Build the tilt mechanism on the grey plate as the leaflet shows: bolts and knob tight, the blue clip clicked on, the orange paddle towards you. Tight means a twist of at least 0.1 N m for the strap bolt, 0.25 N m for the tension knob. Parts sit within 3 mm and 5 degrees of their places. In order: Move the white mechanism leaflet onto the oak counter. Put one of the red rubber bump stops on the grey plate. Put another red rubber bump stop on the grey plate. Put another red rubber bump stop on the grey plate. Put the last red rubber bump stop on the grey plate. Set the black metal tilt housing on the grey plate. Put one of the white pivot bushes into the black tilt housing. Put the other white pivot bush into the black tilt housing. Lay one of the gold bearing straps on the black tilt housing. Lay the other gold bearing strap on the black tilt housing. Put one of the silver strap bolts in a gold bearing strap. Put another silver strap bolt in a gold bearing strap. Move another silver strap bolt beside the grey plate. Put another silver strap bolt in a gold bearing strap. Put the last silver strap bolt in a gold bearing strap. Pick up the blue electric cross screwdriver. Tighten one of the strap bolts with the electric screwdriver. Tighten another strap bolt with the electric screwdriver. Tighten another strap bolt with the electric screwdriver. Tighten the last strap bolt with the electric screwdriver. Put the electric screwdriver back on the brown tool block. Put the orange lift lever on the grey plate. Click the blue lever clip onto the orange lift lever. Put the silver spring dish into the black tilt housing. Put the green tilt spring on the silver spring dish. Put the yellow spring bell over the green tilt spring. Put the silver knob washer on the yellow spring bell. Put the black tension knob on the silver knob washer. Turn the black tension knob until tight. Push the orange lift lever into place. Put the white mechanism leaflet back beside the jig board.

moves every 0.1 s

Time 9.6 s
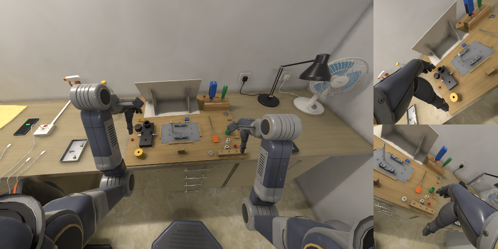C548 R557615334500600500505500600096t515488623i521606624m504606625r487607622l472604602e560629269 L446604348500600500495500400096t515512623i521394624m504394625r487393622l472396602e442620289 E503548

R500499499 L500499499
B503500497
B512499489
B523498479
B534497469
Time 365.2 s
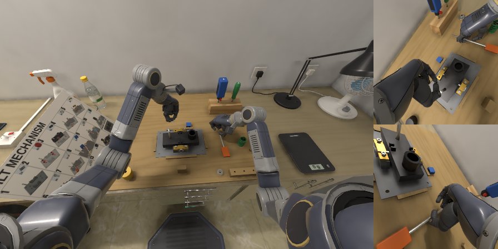C550 R542643357498600499433500574011t518529606i517566608m506544574r490540566l479539560e573626273 L485612353502593464462467413000t516465606i519446608m506456568r490459560l479460554e441604299 E496550

L501510521501492500500m500500498
L500527510501492500500m500500498r500499498
L499538503501491500500
L498541499501491500500t500498499i500503499
L498537498501493500500m500500501r500500501l500501501
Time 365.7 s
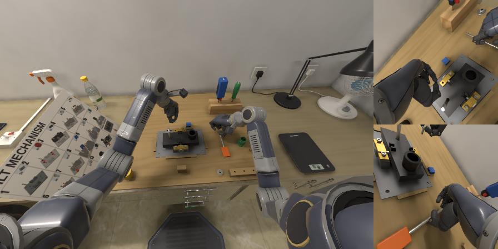C550 R542643357498600499433500574011t518529606i517566608m506544574r490540566l479539560e573626273 L486627360508593465477468408000t516464607i519446608m506456565r490458558l478459553e442609295 E496550

L499530499501496500500m500500502
L500521499r500501502
L500513499l501500501
hold
hold
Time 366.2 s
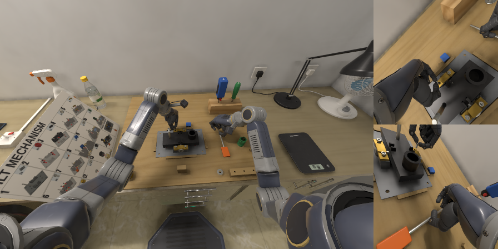C550 R542643357498600499433500574011t518529606i517566608m506544574r490540566l479539560e573626273 L486637360509594466480468407000t516465607i519446608m507456567r490459560l479460554e442613291 E496550

hold
L500501498
L500503497
L500504497
L499504498
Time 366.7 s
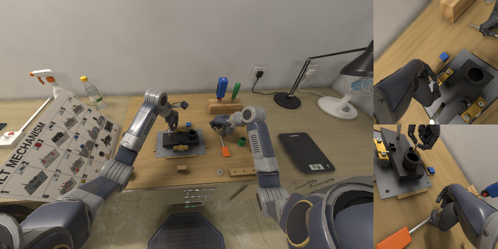C550 R542643357498600499433500574011t518529606i517566608m506544574r490540566l479539560e573626273 L486639359509594466480468407000t516465607i519446608m507456567r490459560l479460554e442614290 E496550

L499504499
L499503499
L500502499
L500500499
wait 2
L499501499
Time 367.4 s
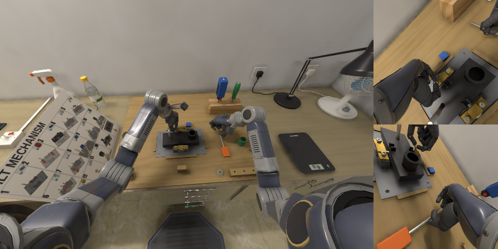C550 R542643357498600499433500574011t518529606i517566608m506544574r490540566l479539560e573626273 L486640359509594466480468407000t516465607i519446608m507456567r490459560l479460554e442615289 E496550

L499502500
L500503500
L500502499
hold
L499500499
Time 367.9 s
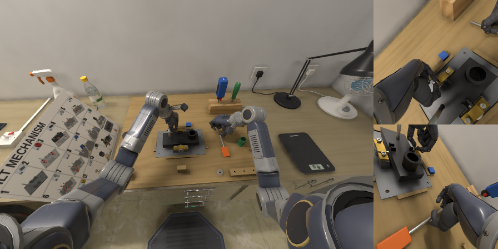C550 R542643357498600499433500574011t518529606i517566608m506544574r490540566l479539560e573626273 L486641359509594466480468407000t516465607i519446608m507456567r490459560l479460554e442615289 E496550

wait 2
Ri500500501
Rt500497504i499504506m500500504r500500501
Rt500487514i498516515m499502520r500499514l501499504 Lt502497499m500500501
Rt501475517i500529516m498522542r499511539l501501526
Rt500467512i502532509m498555545r495546553l497524546
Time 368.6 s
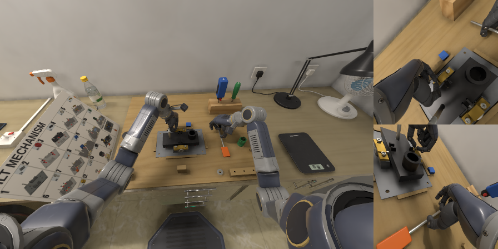C550 R542643357498600499433500574047t518510623i516590625m505553608r489543595l480537577e573626273 L486641359509594466480468407000t517464607i519446608m507456568r490459560l479460554e442615289 E496550

Rt498472503i504519502m499553529r498563539l492559539
Rt497484499i504510498m500536508r499554515l492559517
Rt498493499i503503499m500518500r501522500l496540495
Rr500510498l500512495
Rm500505500l500507496
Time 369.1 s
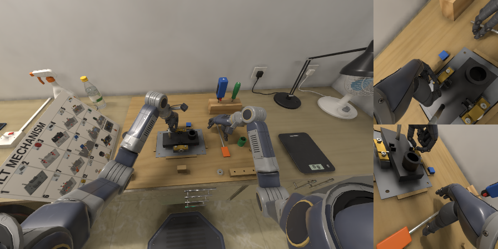C550 R542643357498600499433500574096t516488623i521602625m504606626r487605622l472599605e573626273 L486641359509594466480468407000t518464607i519446609m507456568r490459560l479460554e442615289 E496550

Lt500498499i501502498
Rr500501500 Lt500499500i500501500
Rl500503498 Lt500501500i500499500
Lt500503500i499498500
Lt500504500i499496500
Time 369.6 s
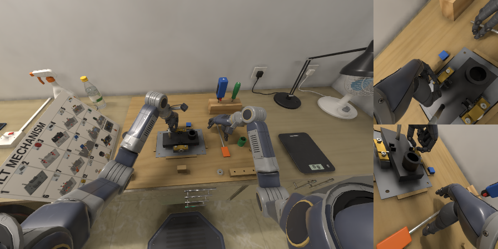C550 R542643357498600499433500574096t516488623i521602625m504606626r487607622l473601604e573626273 L486641359509594466480468407001t518466607i519445608m507456568r490459560l479460554e442615289 E496550

Lt500505500i499494500
Lt500506500i499491499m500500502r500500502l500500502
Lt500503500m500501504l500501504
Ll500501504
Lm500500504r500500502
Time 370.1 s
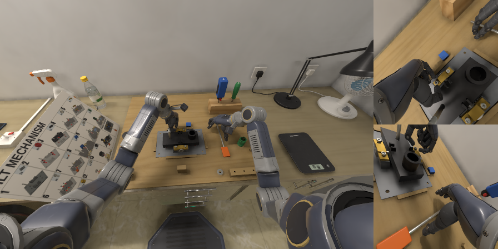C550 R542643357498600499433500574096t516488623i521602625m504606626r487607622l473601604e573626273 L486641359509594466480468407010t518471607i517435608m507457572r490459562l479461558e442615289 E496550

hold
L500499499r500500502l500500501
L500497499r500500502
L500494499
L500489499r500501501
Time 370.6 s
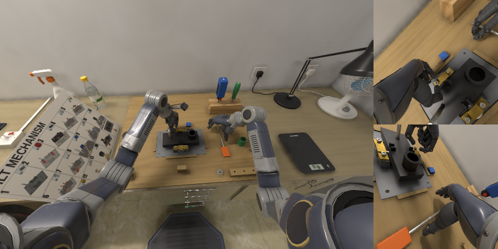C550 R542643357498600499433500574096t516488623i521603625m504606626r487607622l473601604e573626273 L486640359509594466480468407010t518471607i517435608m507456574r490459565l478461559e442615289 E496550

L499477499r500501501
L499466499e498486514
L500461499e498483517
L500460499
L500467499
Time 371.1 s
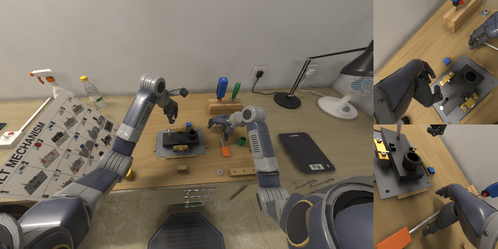C550 R542643357498600499433500574096t516488623i521603625m504606626r487607622l473601604e573626273 L486621359509594466480469407010t518471607i517435608m507456574r490460566l478461559e441608296 E496550

L500477499
L499489499
L499496499
hold
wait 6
R500497499e500496501 L500497499e500496501
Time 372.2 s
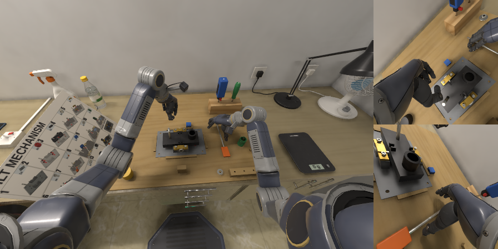C550 R542643357498600499433500574096t516488623i521603625m504606626r487607622l473602604e573626273 L486617359509594466480468407010t518471607i517435608m507456574r490460566l478461559e442605298 E496550

R500491499e500491501 L500491499e500490501
R500484499e500484501 L499484499e500484501
R499478499e501480502 L499479499e501479501
R499474499e502477503 L499474499e501476502
R500475499e501477503 L500474499e501476502
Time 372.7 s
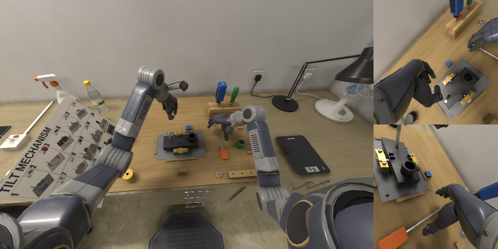C550 R542642357498600499433500574096t516488623i521603625m504606626r487607622l473602603e574626273 L486616359509594466480468407010t518471607i517435608m507456574r490460566l478461559e442604299 E496550

R500476499e500478502 L500476499e500477502
R500478499e500479502 L500478499e500478501
R500479499e501479501 L499479499e500479501
R500479499e501479501 L499480499e500479500
R499479499e500479501 L500480498e500479500
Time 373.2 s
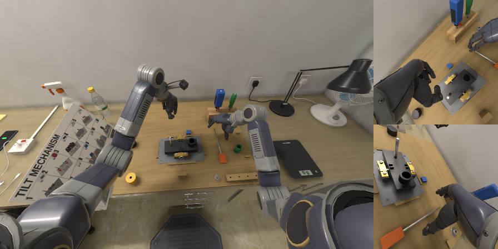C550 R542641357498600499433500574096t516488623i521604625m504606626r487607622l473602603e574626274 L486615359509594466480468407010t518471607i517435608m507456574r490460566l478461559e442604299 E496550

R499479499e500479501 L500479498e501479500
R499480499e500479501 L499479499e501479500
R500480499e500479501 L499480499e500479500
R500480499e500479501 L500480499e500479500
R500482499e499480500 L500483499e500480499
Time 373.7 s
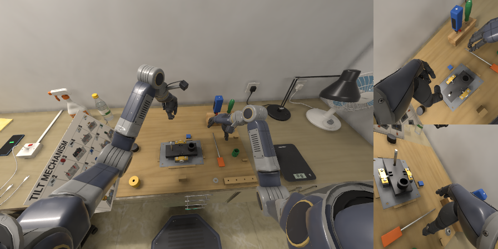C550 R542642357498600499433500574096t516488623i521604625m504606626r487607622l472603603e574626273 L486616359509594466480468407010t518471607i517435608m507456574r490460566l478461559e442604299 E496550

R499488499e499484499 L500489499e500485498
L499495498
hold
hold
R500498499
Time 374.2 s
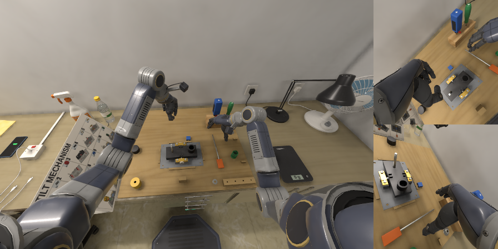C550 R542644357498600499433500574096t516488623i521604625m504606626r487607622l472603603e573626273 L486617359509594466480468407010t518471607i517435608m507456574r490460566l478461559e442605298 E496550

hold
hold
hold
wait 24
R500491504500503500500t499513502i500492501m500492500r500492500l500493504
R500482511500506499500t499517502i500488501m500488500r500488500l500490505
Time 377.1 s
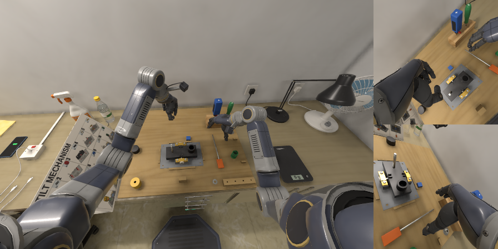C550 R542642358498600499434500575096t515491624i521601626m504604626r487605622l472601604e574626274 L486617359509594466480468407010t518471607i517435608m507456574r490460566l478461559e442605298 E496550

R500470519501511499500i500491500m500489500r500489500l500490505
R499463524501514500500t500508499i500495498m500489499r500488500l500495502
R496464528501516500500t500502500i500495499m500495500r500495500l500496501
R495471531500516499500t500502500i500497500m500495500r500495500
R499482539500516499500t500503500i501500500m500499500
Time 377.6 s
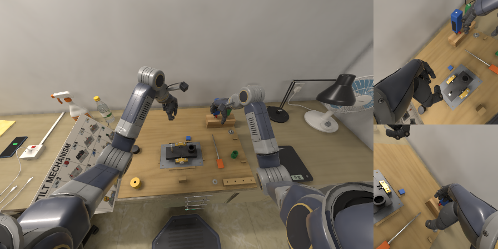C550 R541625372499600499455500589069t515506625i521588626m504590625r487590622l472590609e575617289 L486617359509594466480468407010t518471607i517435608m507456574r490460566l478461559e442605298 E496550

R505490547501516499500t500508500i500499500m500499500
R508493550501516500500t500499500i500500499m500499500
R509494551501516500500t500503500i500496500m500497500
R508497547501515499500t500496500i500499500m500499500l500499501
R507500541502513499500
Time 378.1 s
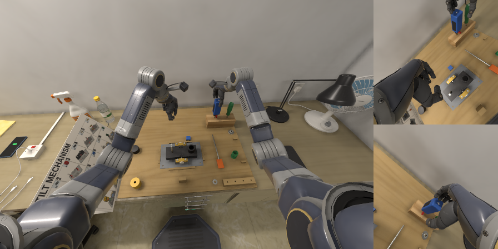C550 R545622399500600499483501599062t515510625i521586625m504587625r487588622l472590609e570602306 L486617359509594466480468407010t518471607i517435608m507456574r490460566l478461559e442605298 E496550

R505503526502509499500l501500500
R503506512501505499500l501500500
R501505503l500501500
R501501500
R500500499501500500500
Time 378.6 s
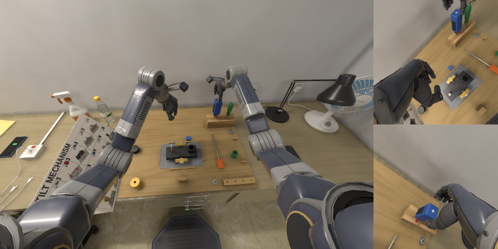C550 R546624407501600500492501600066t515507625i521587625m504587625r487588622l473589609e568598309 L486617359509594466480468407010t518471607i517435608m507456574r490460566l478461559e442605298 E496550

hold
R500501498
R500508498
R500516498e502504497
R500521498
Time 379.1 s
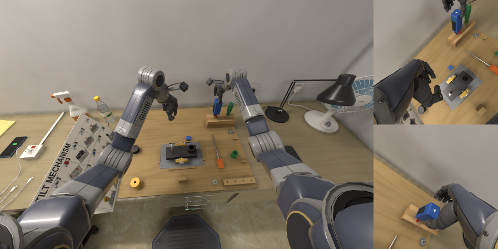C550 R546628407500600500492500600066t515507625i521587625m504587625r487588622l473589609e568599308 L486617359509594466480468407010t518471607i517435608m507456574r490460566l478461559e442605298 E496550

R501522498500500501500
R500520498
R499518498
R499516499
R499513499
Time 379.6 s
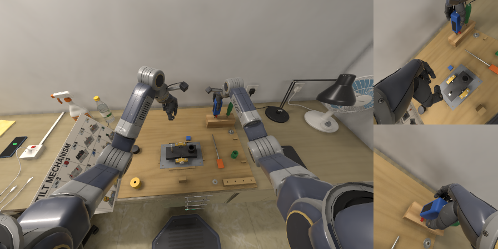C550 R546639407500600500492500600066t515507625i521587625m504587625r487588622l473589609e568603306 L486617359509594466480468407010t518471607i517435608m507456574r490460566l478461559e442605298 E496550

R499507498
hold
hold
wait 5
Rt500503500i500495500m500495500r500495500l500497500
Rl500497500
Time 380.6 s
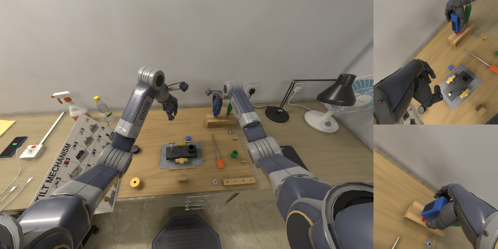C550 R546641407500600500492500600062t515508625i521584625m504585625r487585622l473586610e567603305 L486617359509594466480468407010t518471607i517435608m507456574r490460566l478461559e442605298 E496550

Ri500495500m500495500r500495500l500498499
Rt500503500i500495500m500495500r500495500
Ri500495500m500495500r500495500
Rt500503500i500495500m500495500r500495500l499497499
Rt500504500i500495500m500495500r500495500l500494500
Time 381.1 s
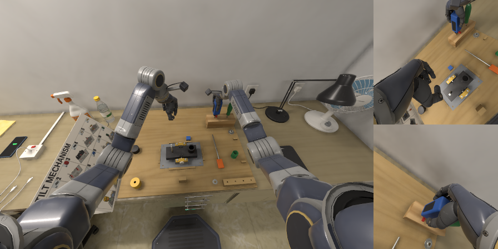C550 R546641407500600500492500600050t515512625i521577625m504577625r487578622l472583609e567603305 L486617359509594466480468407010t518471607i517435608m507456574r490460566l478461559e442605298 E496550

Rt500504500i500495500m500495500r500495500l500494500
Rt500504500i500495500m500495500r500495500l500494500
Rt500505500i500500499m500495500r500495500l500494500
Rt500505500i500502500m500498500r500494500l500494500
Rt500505500i500502500m500501500r500499500l500494500
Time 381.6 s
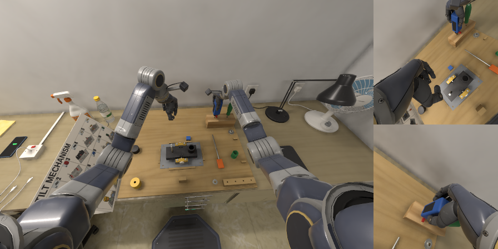C550 R546641407500600500492500600041t515517625i521574625m504572626r487572622l472573609e567603305 L486617359509594466480468407010t518471607i517435608m507456574r490460566l478461559e442605298 E496550

Rt500507499i500497500m500497499r500498499
Rt501521495i500488498m500493498r501496499
Rt503533489i499482495m500488496r501494498
Rt503536487i499481495m500487496r501493498
R499498498t502537487i499479495m501486496l500498500 L488497496502500501500
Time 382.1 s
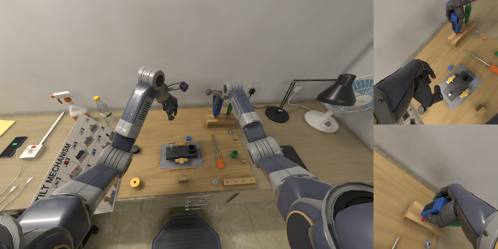C550 R546641406500600500492500600036t517521624i520573625m504572625r488571621l472570609e567603305 L485617359509594466480469407010t518471607i517435608m507456574r490460566l478461559e442605298 E496550

R499497498m501486496 L468493491507500502500
R499495498i500479494r500495499 L453490488511500502500
R499490498 L449489486512501502500
R499482499 L450489486511501503500
R500474499 L450489486511501503500
